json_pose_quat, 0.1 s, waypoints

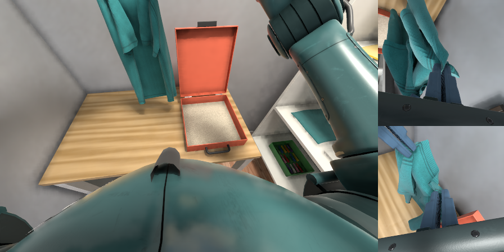R 619 45 501, 54 50 -68, 84 -37 40, 5. L 618 151 499, 50 -28 -82, 85 33 41, 3. Base. Camera 104 -10 532, 60 -8 -80, -13 -99 0
{"right": {"position": [0.619, 0.045, 0.501], "rotation": [0.033, -0.725, -0.560, -0.400], "gripper": 0.005}, "left": {"position": [0.618, 0.151, 0.499], "rotation": [0.298, 0.576, 0.760, 0.043], "gripper": 0.003}, "base": [0.000, 0.000, 0.000]}

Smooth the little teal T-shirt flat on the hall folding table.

{"right": {"position": [0.592, 0.050, 0.501], "rotation": [0.028, -0.725, -0.558, -0.402], "gripper": 0.006}, "left": {"position": [0.591, 0.155, 0.499], "rotation": [0.301, 0.573, 0.761, 0.044], "gripper": 0.000}}
